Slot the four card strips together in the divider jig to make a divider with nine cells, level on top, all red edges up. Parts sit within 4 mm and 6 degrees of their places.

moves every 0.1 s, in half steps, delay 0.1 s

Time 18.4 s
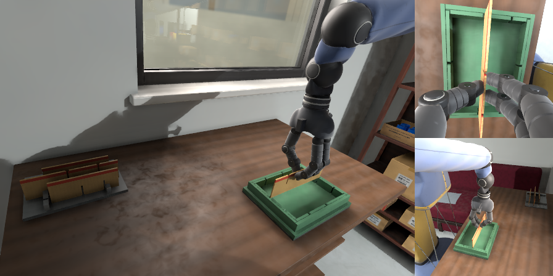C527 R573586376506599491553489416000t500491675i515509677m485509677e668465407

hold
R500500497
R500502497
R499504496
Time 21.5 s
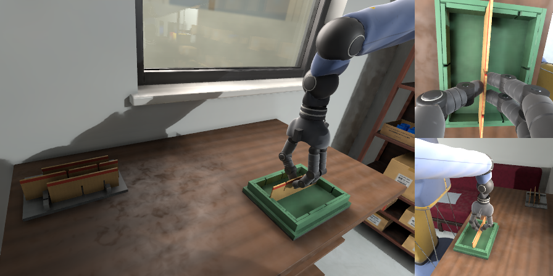C527 R573593376505600492553490416003t500488675i515513677m485513677e666469408

Rt500494501
hold
Rt500498501i500501501
R500494497
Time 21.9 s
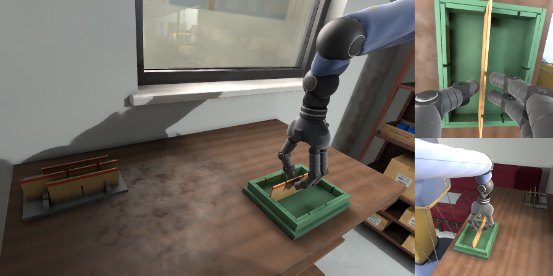C527 R573593376505600492553490416015t500481676i515518678m485518678e667469408

R500490497
R500484497
R500480497
R497476497
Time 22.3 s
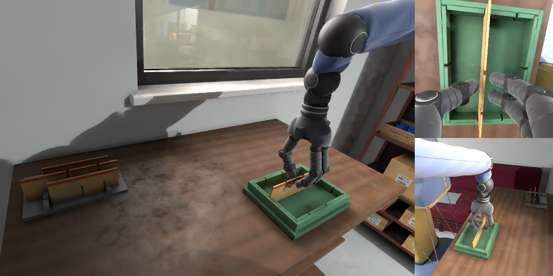C527 R574590376505600492553490416016t500480677i515518678m485518678e668468408

R497474497e508484493
R499470496
R500468497
R500474497
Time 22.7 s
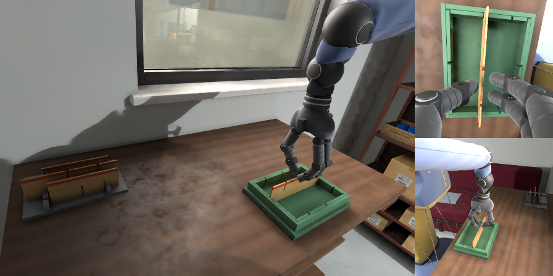C527 R573584376505600492553490416016t500480677i515518678m485518678e669464406

R499486498
hold
hold
hold
